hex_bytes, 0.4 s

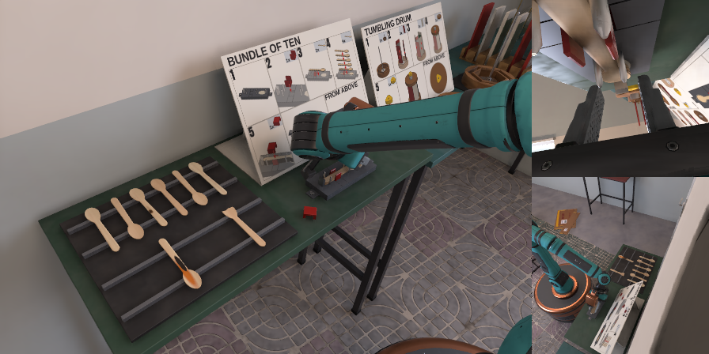R 246 583 761, 60 61 52, -66 0 75, 36. Camera 618, 3 65 76, 100 -4 0

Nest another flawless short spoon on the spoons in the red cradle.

7DD82664C7497FE76BAB2
